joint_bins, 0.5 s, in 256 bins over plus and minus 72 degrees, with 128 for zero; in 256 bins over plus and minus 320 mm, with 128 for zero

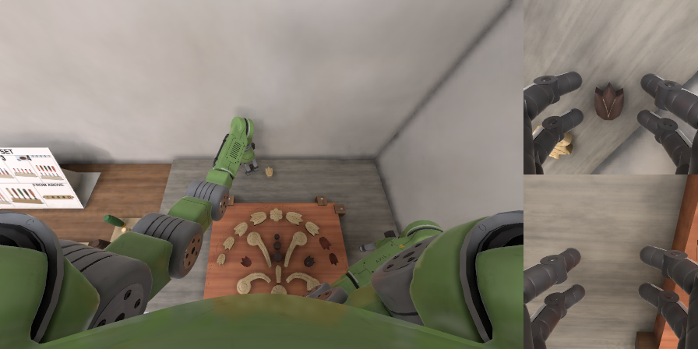R joints 61 -36 34 108 130 135 -24, 199 -403 84, 0 0 -100, -6 100 0, 49, tips 18 -32 147, 18 32 147, -18 33 147, -18 -32 147. L joints -14 32 8 48 146 107 15, 595 72 44, 0 0 -100, 82 58 0, 48, tips 18 32 146, 18 -32 146, -18 -33 146, -18 33 147. Torso joints 825. Base. Head 0 60. Camera 100 -1 835, 49 0 -87, 0 -100 0

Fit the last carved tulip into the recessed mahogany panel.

128 128 128 128 128 128 128 98 128 128 128 128 128 128 128 128 128 128 128 128 128 131 124 124 131 121 130 77 128 127 128 128 130 128 128 130 128 128 126 127 128 128 128 128 128 128
